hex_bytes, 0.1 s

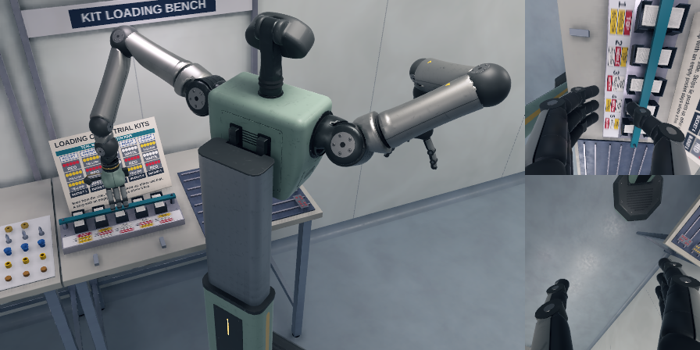R 489 913 1319, 0 100 0, -83 0 56, 126, tips 0 -75 145, 23 74 147, 0 74 147, -23 74 147. L -507 1149 1371, 0 100 -1, -37 1 93, 40, tips 0 30 145, 23 -28 146, 0 -28 146, -23 -28 147. Base. Camera 1312, 1 60 80, 100 -1 0

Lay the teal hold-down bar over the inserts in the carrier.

done
